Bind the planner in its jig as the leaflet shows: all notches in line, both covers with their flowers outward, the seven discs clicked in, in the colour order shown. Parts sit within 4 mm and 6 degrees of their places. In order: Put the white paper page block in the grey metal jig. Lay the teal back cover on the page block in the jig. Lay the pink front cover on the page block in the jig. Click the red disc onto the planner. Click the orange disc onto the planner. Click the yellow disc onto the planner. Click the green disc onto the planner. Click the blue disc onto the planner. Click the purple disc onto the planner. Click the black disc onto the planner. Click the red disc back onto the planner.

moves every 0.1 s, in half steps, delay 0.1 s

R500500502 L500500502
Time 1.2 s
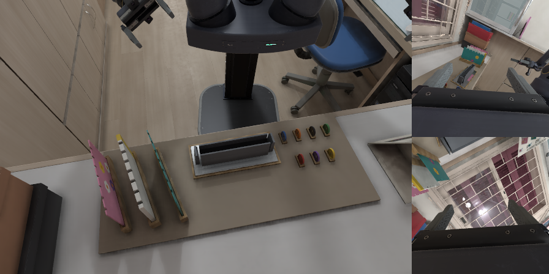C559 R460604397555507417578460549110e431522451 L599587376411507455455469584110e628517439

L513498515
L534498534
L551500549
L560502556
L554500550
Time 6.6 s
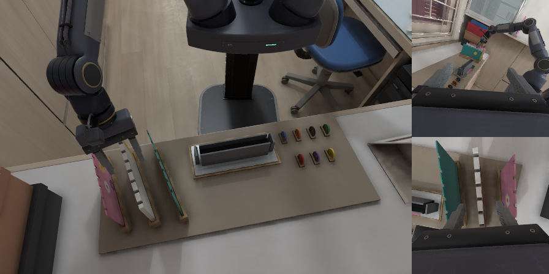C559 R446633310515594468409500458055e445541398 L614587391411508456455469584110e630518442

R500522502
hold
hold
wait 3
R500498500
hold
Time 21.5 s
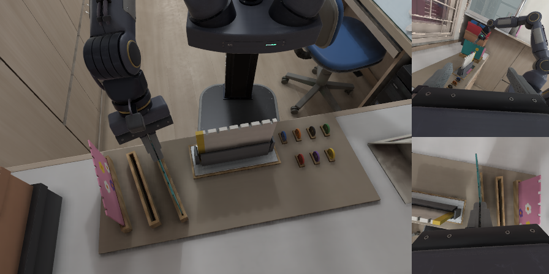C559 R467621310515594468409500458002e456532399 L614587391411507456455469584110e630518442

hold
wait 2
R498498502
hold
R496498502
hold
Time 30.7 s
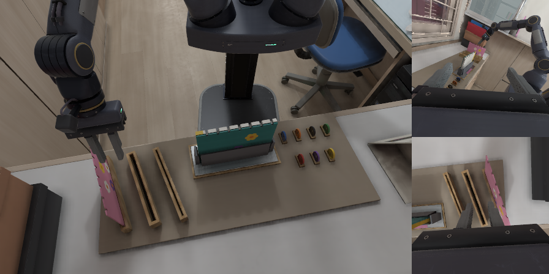C559 R439623309507593464402500480030e446535402 L614587391411507456455469584110e630518442

R449504487500466500500
R459512491498476500500
R474518496498488500500
R488512499
hold
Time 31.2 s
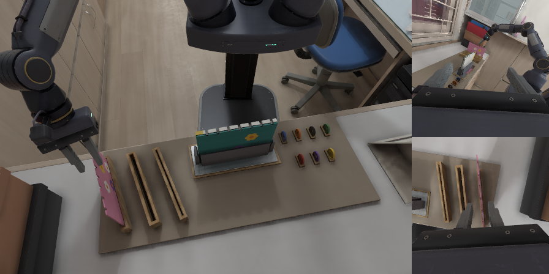C559 R428626307515593466409500459030e437546399 L614587391411508455455469584110e630518442

R500498502
hold
R500502502
R500516502500498500500
R500530502
R498532500
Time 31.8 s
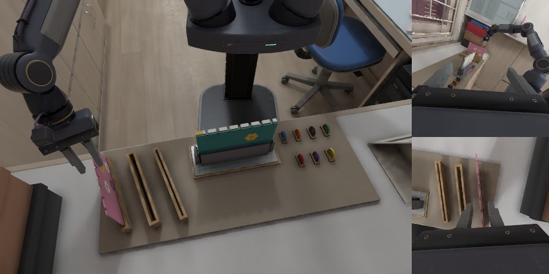C559 R428628307516593466409500458030e437548398 L614587391411507455455469584110e630518442

R498526500
R500514502
R500504502
hold
hold
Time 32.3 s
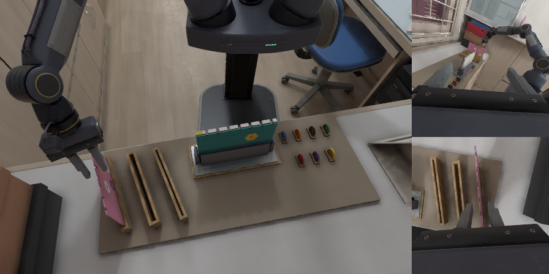C559 R428634306516593466409500458030e436550397 L614587391411507455455469584110e630518442

R500498502500500500470
hold
hold
hold
hold
hold
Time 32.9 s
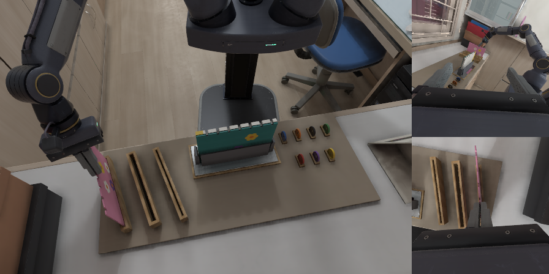C559 R428634306516593466409500458002e436550397 L614587391411507455455469584110e630518442

R500488502
R498470502
R498450502
R500440502
R500442502
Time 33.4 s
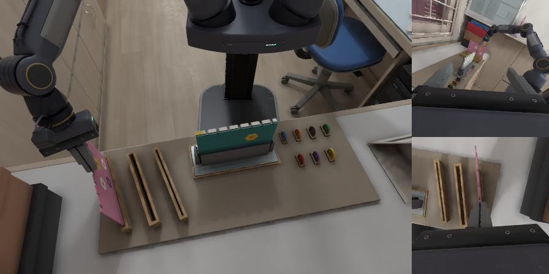C559 R427627306516593466409500458002e437548398 L614587391411507456455469584110e630518442

R500452502
R500470502
R500486502
hold
hold
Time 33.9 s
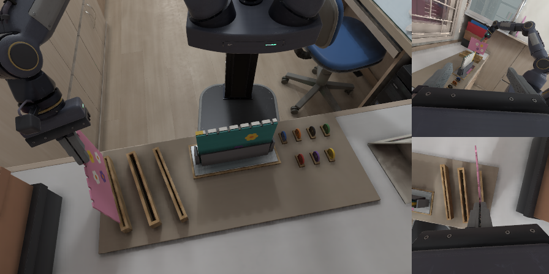C559 R428618306516593466409500458002e438544400 L614587391411507456455469584110e630518442

hold
hold
hold
R502498502
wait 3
R525484514500488500500
R554468524500474502500
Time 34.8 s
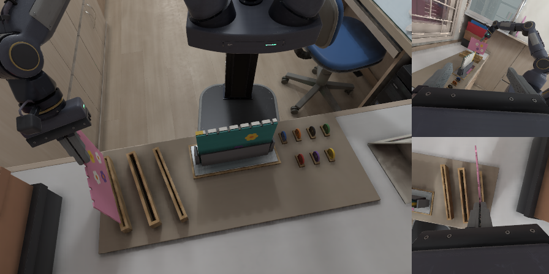C559 R428618307516593467410500457002e438544400 L614587391411508455455469584110e630518442

R572456533500468502500
R581452537500464500500
R581450539500462500500
R581450539500460500500
R583448538500460500500
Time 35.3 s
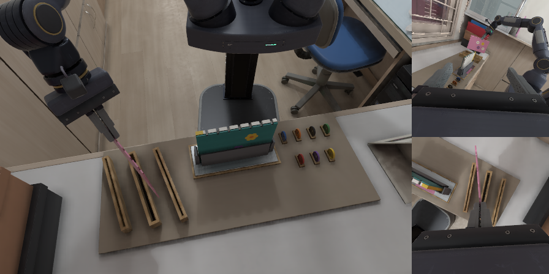C559 R449606315525593473428499431002e441534407 L614587391411507456455469584110e630518442

R579452539502462500500
R579452539502462500500
R581452539500460500500
R583456538500460500500
R583462538500462500500
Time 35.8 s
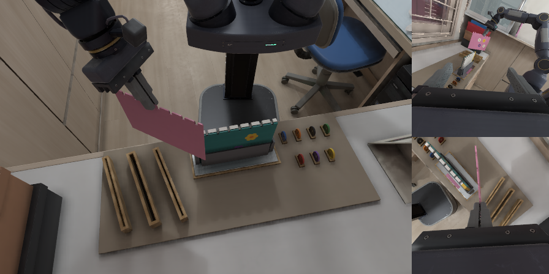C559 R470594325532593484458499409002e446527412 L614587391411507456456469584110e630518442

R587472540502460500500
R585478538500462500500
R587486538500462500500
R589494538500462500500
R585506536500462500500
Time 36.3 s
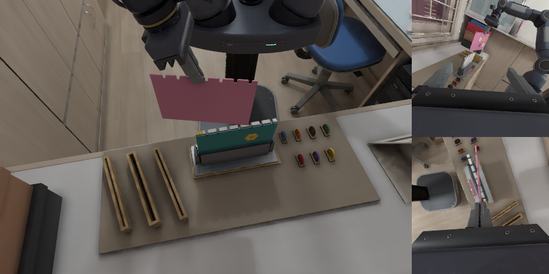C559 R494588335535594496493499400002e451524412 L614587391411507455455469584110e630518442

R578518531500462500500
R559546518500474500500
R542572505500486500500
R522588493500494500500
R507590487
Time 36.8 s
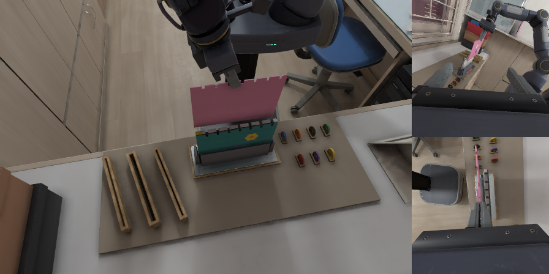C559 R511600340534594505517499401002e455527406 L614587391411507455455469584110e630518442

R499574490
R498548494
R500524500
R500506502
R498498502
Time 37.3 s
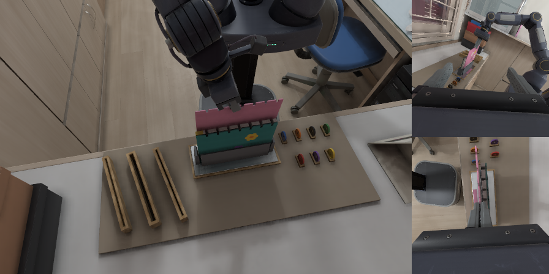C559 R512615337534594505517499401002e455533399 L614587391411507455455469584110e630518442

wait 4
R498496500
hold
R498498502
hold
hold
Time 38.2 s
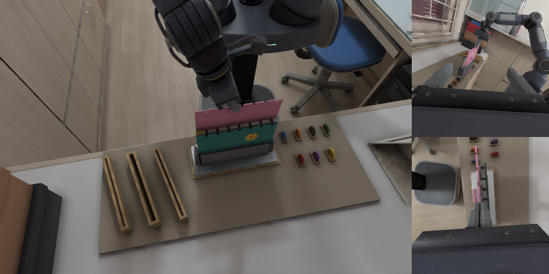C559 R511614337534594505517499401002e455533399 L614587391411507456455469584110e630518442

R498504500
R500510500
R500516500
R498520500
R498524500
R498528500
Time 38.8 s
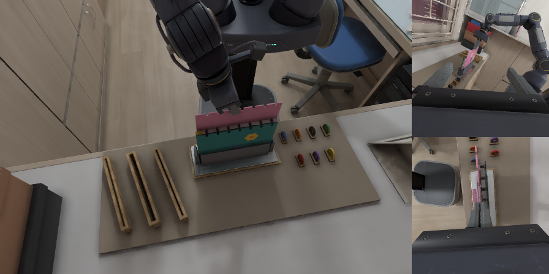C559 R511618337534594505517499402002e455534397 L614587391411507455455469584110e630518442

R496536500502500496500
R494540500501500492500
R494536500
R498526502
R500514502
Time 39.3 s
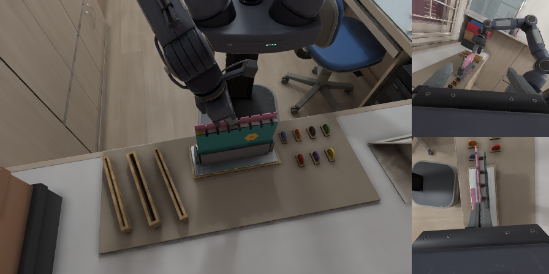C559 R510627336537593506517499402002e454539394 L614587391411508456455469584110e630518442

hold
hold
R500500502502500500515
hold
hold
